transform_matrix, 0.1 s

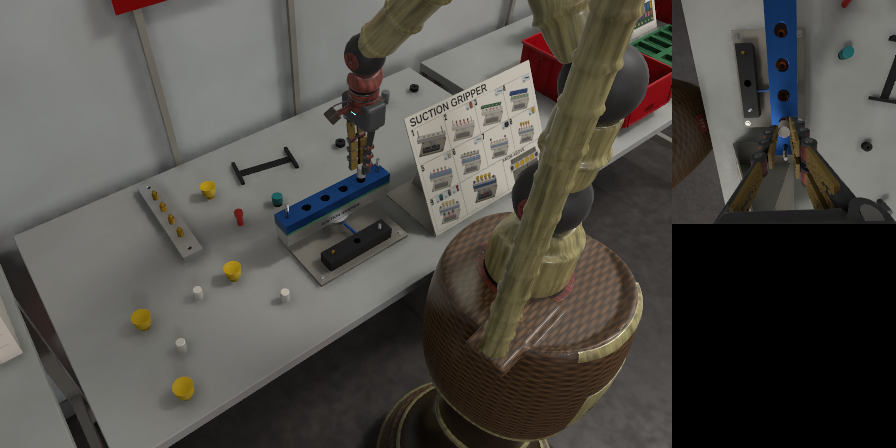R 468 5 176, 0 0 -100, 99 -13 0, 18. Base. Camera -210 732 1018, 50 -47 -72, -69 -72 -1
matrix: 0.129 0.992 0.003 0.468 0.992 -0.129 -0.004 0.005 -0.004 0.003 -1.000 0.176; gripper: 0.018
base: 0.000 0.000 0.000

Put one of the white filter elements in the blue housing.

matrix: 0.130 0.992 0.002 0.469 0.992 -0.130 -0.009 0.005 -0.009 0.003 -1.000 0.175; gripper: 0.014
